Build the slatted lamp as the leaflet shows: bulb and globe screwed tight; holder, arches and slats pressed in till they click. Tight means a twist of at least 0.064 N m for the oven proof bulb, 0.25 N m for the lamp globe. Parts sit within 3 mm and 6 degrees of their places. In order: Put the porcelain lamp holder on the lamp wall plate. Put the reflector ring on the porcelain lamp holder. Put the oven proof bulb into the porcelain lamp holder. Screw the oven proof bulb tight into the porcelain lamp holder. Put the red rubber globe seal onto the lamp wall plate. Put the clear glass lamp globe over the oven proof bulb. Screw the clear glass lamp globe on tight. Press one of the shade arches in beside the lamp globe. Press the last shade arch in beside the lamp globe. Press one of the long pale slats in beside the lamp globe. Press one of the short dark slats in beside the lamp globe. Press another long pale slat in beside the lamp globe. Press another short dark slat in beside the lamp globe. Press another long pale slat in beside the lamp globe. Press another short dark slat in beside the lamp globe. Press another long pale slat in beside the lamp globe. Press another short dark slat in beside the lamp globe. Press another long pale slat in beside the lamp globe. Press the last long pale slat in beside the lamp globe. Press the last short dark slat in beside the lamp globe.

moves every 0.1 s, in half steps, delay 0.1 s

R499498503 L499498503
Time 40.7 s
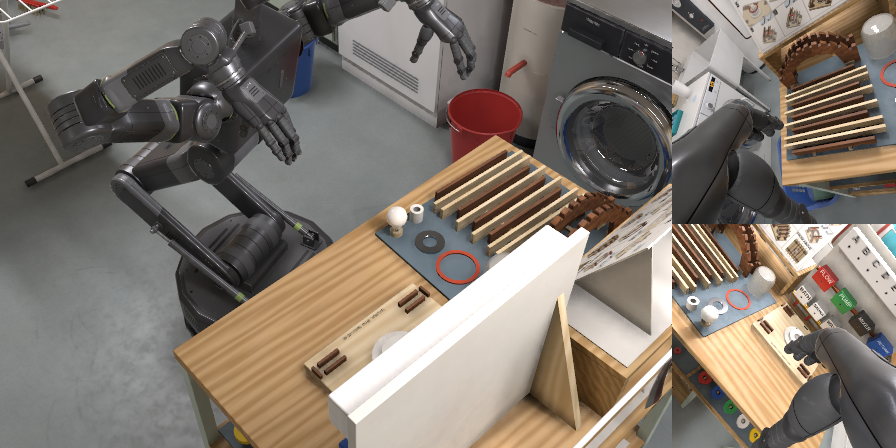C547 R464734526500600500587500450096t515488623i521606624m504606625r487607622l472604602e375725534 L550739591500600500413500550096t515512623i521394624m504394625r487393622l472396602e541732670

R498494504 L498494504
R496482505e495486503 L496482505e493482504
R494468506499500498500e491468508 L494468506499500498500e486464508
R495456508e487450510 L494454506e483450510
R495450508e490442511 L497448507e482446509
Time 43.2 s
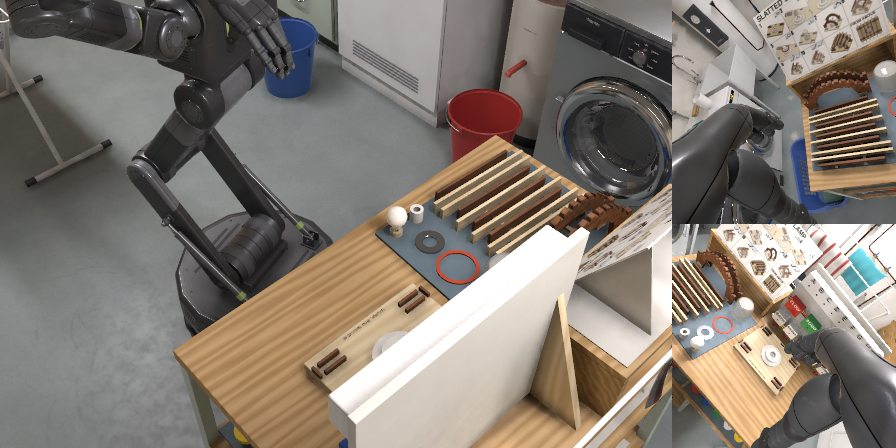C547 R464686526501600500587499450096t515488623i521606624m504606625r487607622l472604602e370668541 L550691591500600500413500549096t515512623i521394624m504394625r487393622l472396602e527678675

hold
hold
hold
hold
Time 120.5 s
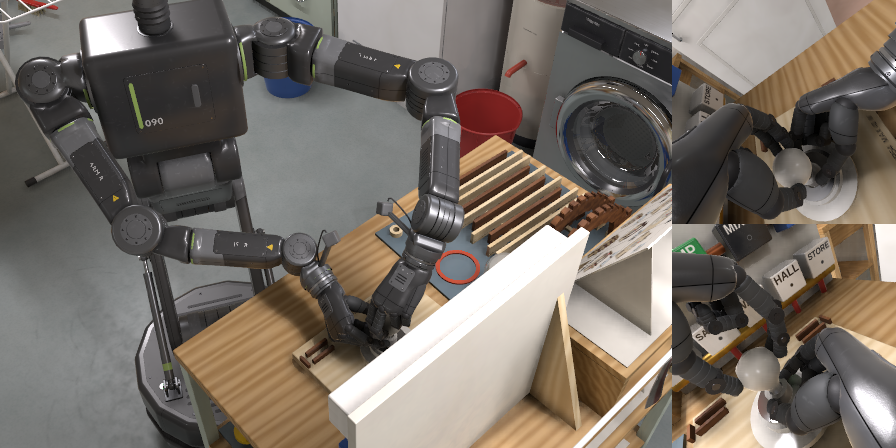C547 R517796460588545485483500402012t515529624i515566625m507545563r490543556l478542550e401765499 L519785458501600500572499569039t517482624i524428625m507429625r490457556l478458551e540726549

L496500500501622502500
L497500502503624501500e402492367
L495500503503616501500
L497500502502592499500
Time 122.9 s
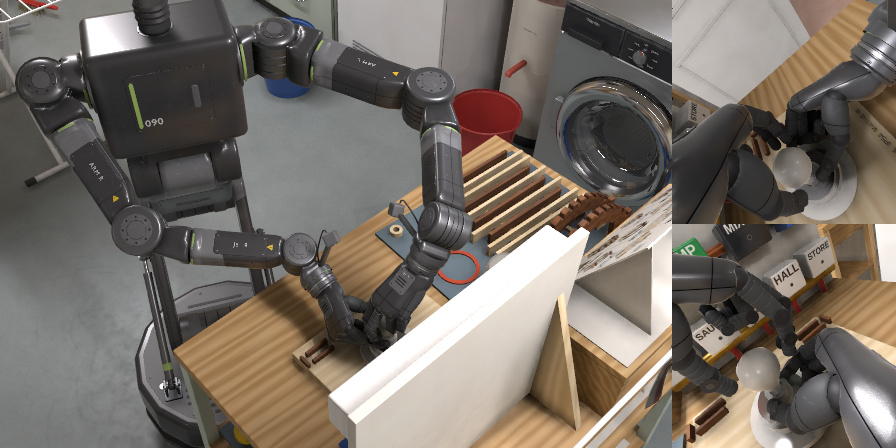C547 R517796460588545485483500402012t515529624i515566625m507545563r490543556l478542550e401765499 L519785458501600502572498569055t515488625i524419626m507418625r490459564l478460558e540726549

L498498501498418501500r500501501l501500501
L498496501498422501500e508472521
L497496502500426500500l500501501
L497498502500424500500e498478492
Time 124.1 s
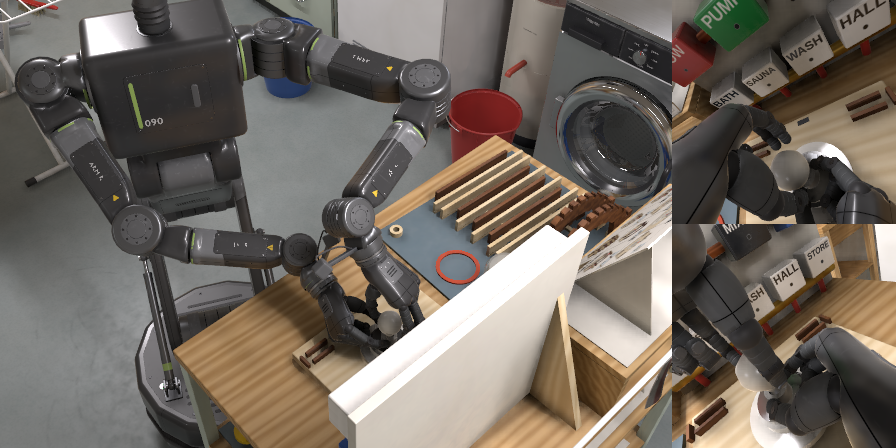C547 R517796460588545485483500402012t515528624i516566625m507545563r490543556l478542550e402765499 L519785459499600499414500550055t515488625i523419626m507418625r490460566l478461559e535719539

R498504504 L498500504503372501500
L496500505502374499500e427510418
L494502506503374501500e424488424
L497498507503374501500e421470431
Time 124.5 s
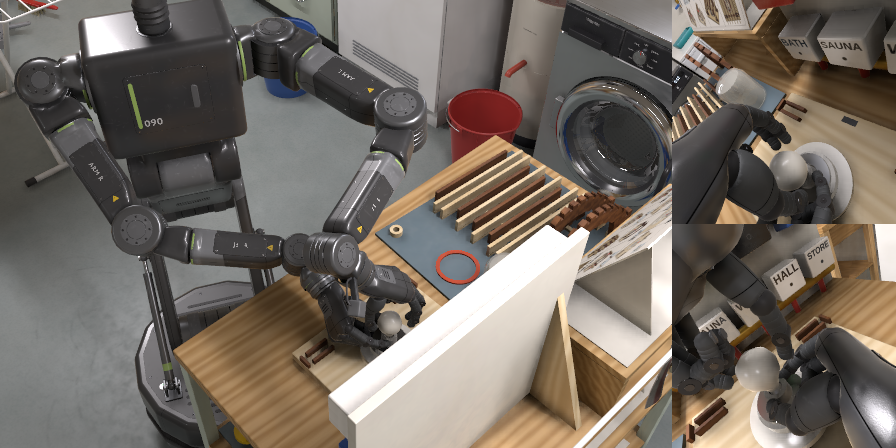C547 R517796460588545485483500402012t515528624i516566625m507545563r490543556l478542550e402765499 L519785459500600499405499467055t515488625i523419626m507418625r490460566l478461559e523722523

L498492504500386500500e427476441
L497494502500410500500e443498459
L495498503500442500500
L498498504500472500500
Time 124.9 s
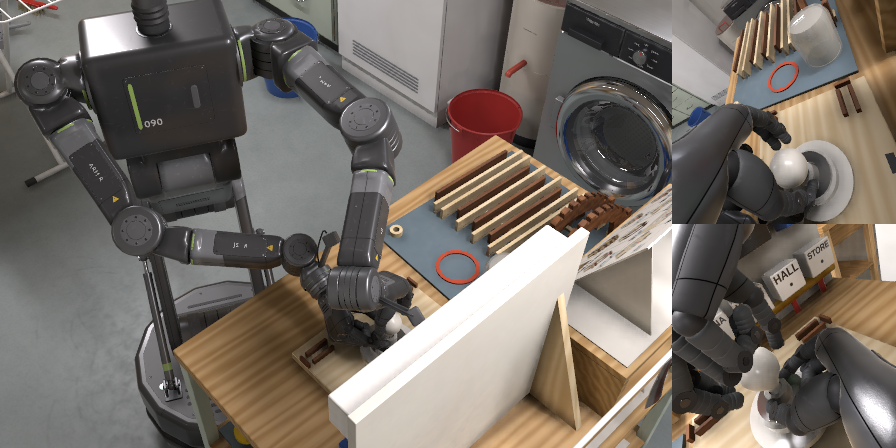C547 R517796460588545485483500402012t515528624i516566625m507545563r490543556l478542550e402765499 L519785460500600499454499411055t515488625i523419626m507418625r490460566l478461559e510718512

hold
hold
hold
Lt500497500i500503500m500503500
Lt500495500i500505500m500505500
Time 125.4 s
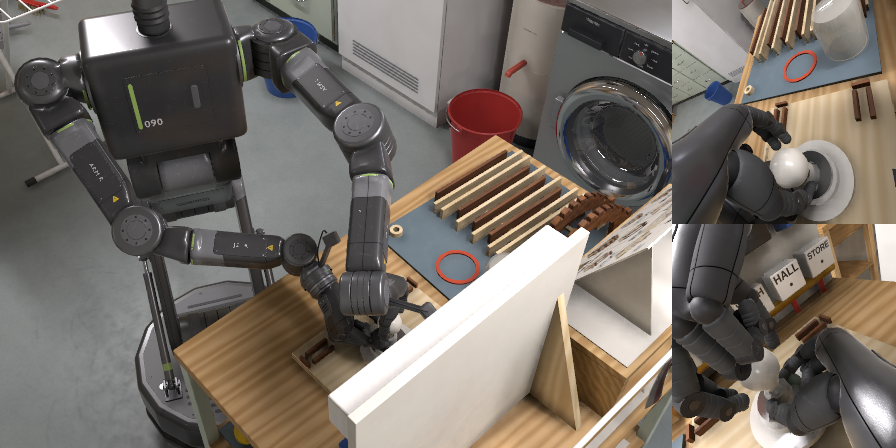C547 R517796460588545485483500402012t515528624i516566625m507545563r490543556l478542550e402765499 L519785460500600499465500406054t515488625i523419626m507418625r490460566l478461559e508720511

L496496500m500505500
Lt499496500i500505500m500505500
Lt499496500i500505500m500505500
Lt500496500i500506500m500505500
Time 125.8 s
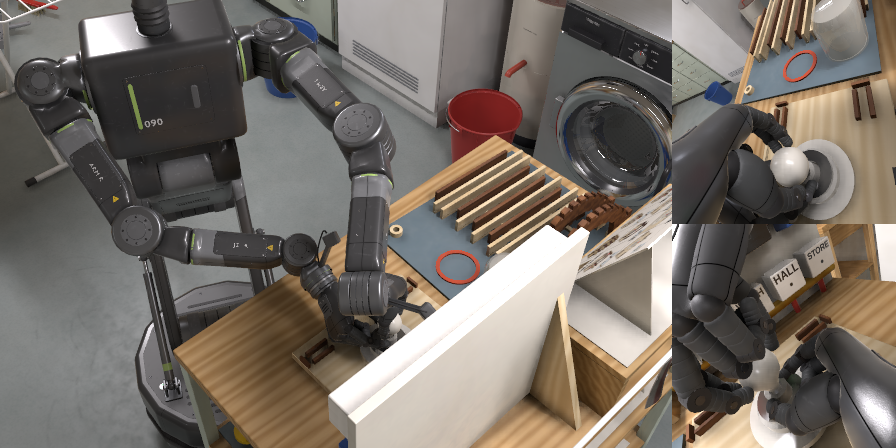C547 R517796460588545485483500402012t515528624i516566625m507545563r490543556l478542550e402765499 L519785460500600499465500406043t515483625i523425626m507425626r490460566l478461559e508719511

Lt500495500i500501500m500501500
Lt500498499i500502499m500502499
L498498501t501493499i500504499m500504499r500499498l501499499
Lt501490498i500507499m500507498r500500497l501500497
Lt501489498r500500497l501500497
L498498501t501489498i499507499r500500497l501500497
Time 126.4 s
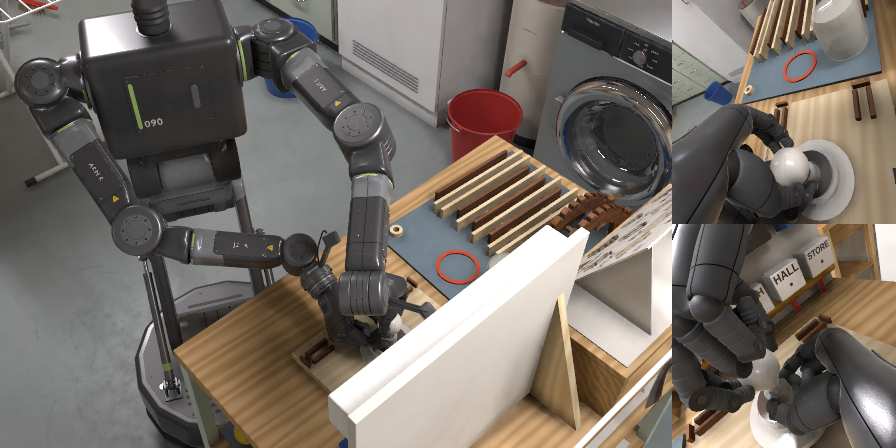C547 R517796460588545485483500402012t515529624i516566625m507545563r490543556l478542550e402765499 L519785460500600499465500406039t515480624i524427625m507426625r490460564l479461558e508719511

L498500501500502500500r500500497
L497500502500514500500r500500497l500500498
L497500502500530500500r500500497l500500498
L498498501500554500500
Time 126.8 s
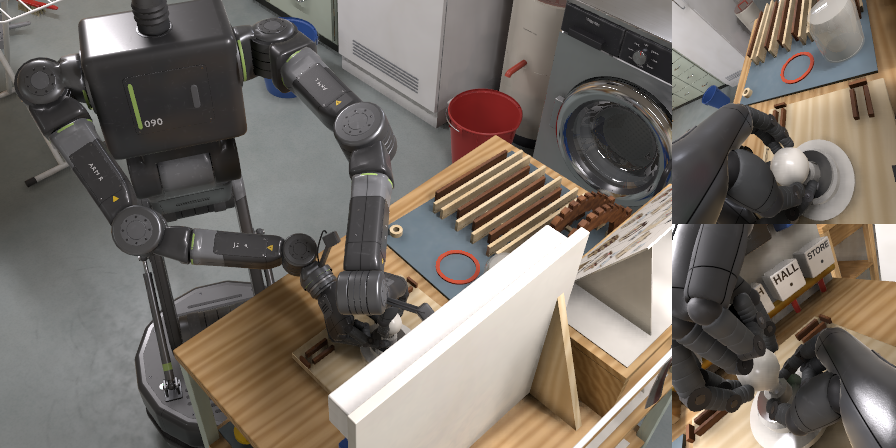C547 R517796460588545485483500402012t515529624i516566625m507545563r490543556l478542550e402765499 L519785460500600499460500409038t515480624i524427626m507427625r490460560l479461555e508719511

L498498501500576500500r500499497l500499498
L500498500500600500500e547460540
L500498500500614500500
L500498500499622498500r500499499l500499499
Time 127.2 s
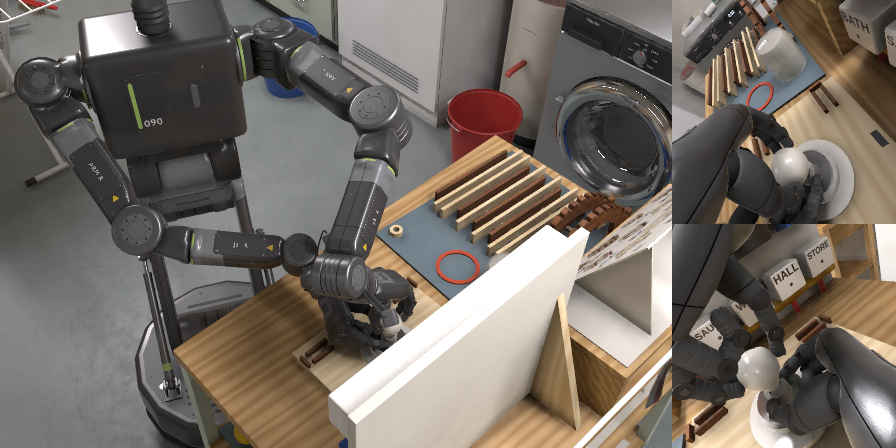C547 R517796460588545485483500402012t515528624i516566625m507545563r490543556l478542550e402765499 L519785460500600500418499443038t515480624i524427626m507427625r490459557l479460552e515714516

L498498501499626498500e564468569
L497498499500626500500
L496498498500626500500i500505499r499499499l500499499e560478581
L496498498500624500500
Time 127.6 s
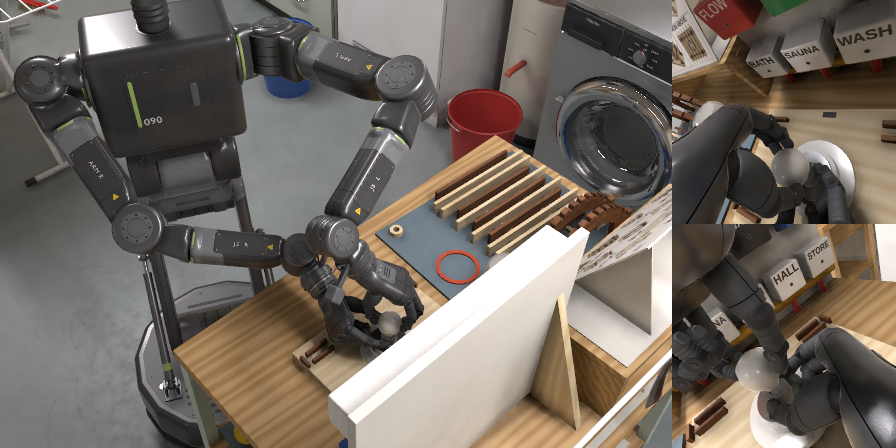C547 R517796460588545485483500402012t515529624i516566625m507545563r490543556l478542550e402764500 L519785459500600500403500524038t514481624i524428625m507427625r490459557l478459551e527708529

L497498499500624500500
L499498498500618500500e546502584
L498500497498612501500e531492568
Rt500518495 L496498498498598501500
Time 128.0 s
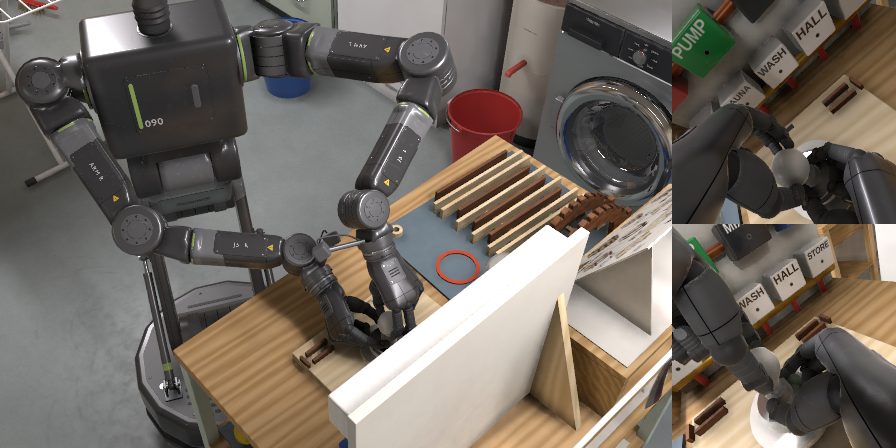C547 R517796460588545485483500402012t515529624i516566625m507545563r490543556l478542550e402765499 L519785459500600501452499588038t515481624i524429625m507428625r490458556l478458551e537707545

L497498499498580501500
L497498499498566501500
L498498497498560501500
L498498497498562501500e510542508
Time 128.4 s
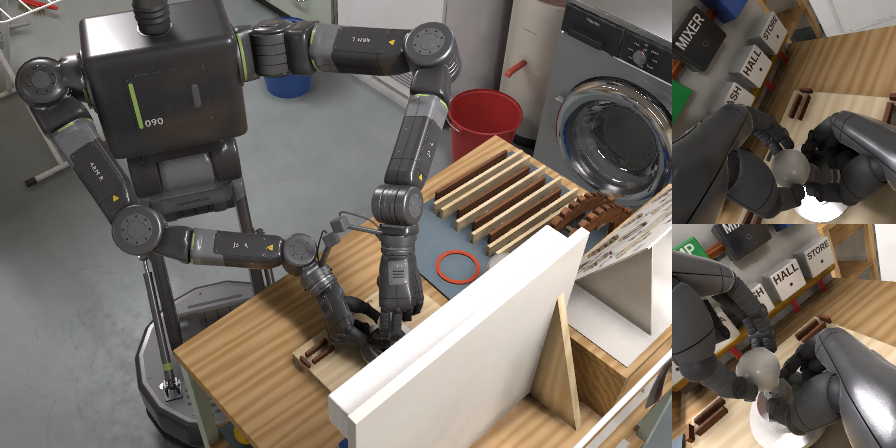C547 R517796460588545485483500402012t516529624i516566625m507545563r490543556l478542550e401765499 L519785459500600501503499600038t515481624i524429625m507428625r490458556l478458551e540706552

Re502498503 L496498498500564500500e511564510
L497498499500566500500i499503499m500502499r500499500e507576503
L495498499500568500500e498568489
L495498499500580500500e488578472
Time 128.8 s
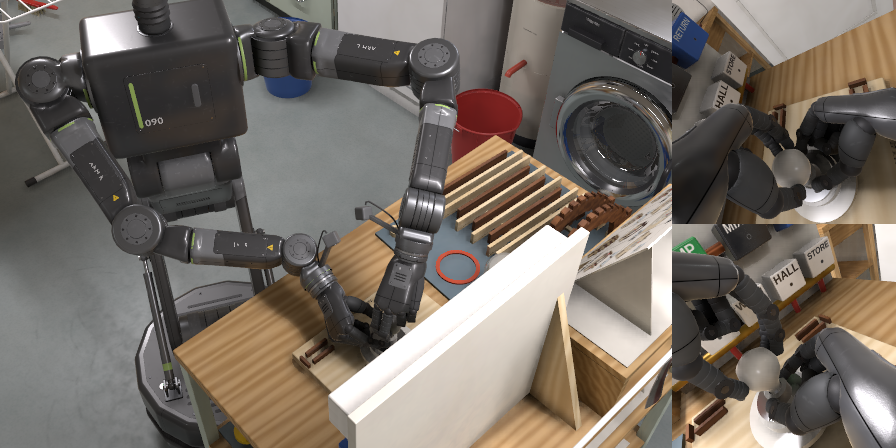C547 R517796460588545485483500402012t516529624i516566625m507545563r490543556l478542550e401765499 L519785458501600501545499589038t516482624i524429625m507429625r490457556l478458551e542716553

R498504501 L496500500501594502500m500502500
L497502502501608502500
L496502500501620502500t499486498
L494502501501624502500i499505500
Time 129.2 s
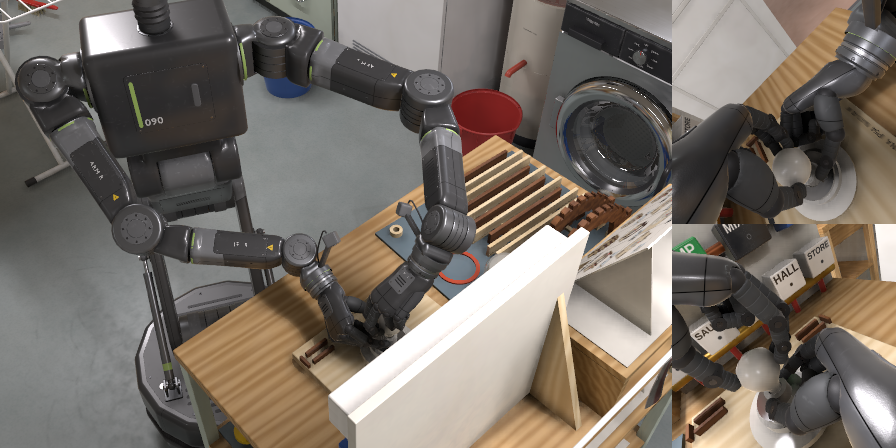C547 R517796460588545485483500402012t516529624i516566625m507545563r490543556l478542550e401765499 L518785459501600500590499544038t517481624i524428625m507428625r490457556l478458551e538727545

L494502501503624501500t498488498m500503499
L494502501503612501500i499506499
L494502501503592498500
L494502501503564498500
